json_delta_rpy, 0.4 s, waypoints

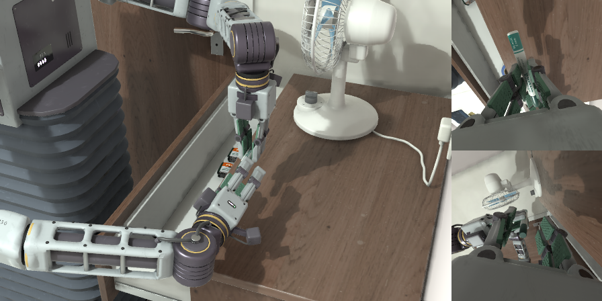R 632 -153 1045, 0 100 0, -58 0 -82, 50. L 621 -74 1066, 0 0 -100, 100 0 0, 15. Camera 972 -1040 1770, -32 76 -57, 93 38 -2

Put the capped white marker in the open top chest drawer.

{"right": {"position": {"x": -2.2, "y": -60.8, "z": 4.5}, "rotation": {"roll": 0.0, "pitch": -0.1, "yaw": 0.1}}, "left": {"position": {"x": 0.0, "y": -0.7, "z": 0.3}, "grip": 0.00}}
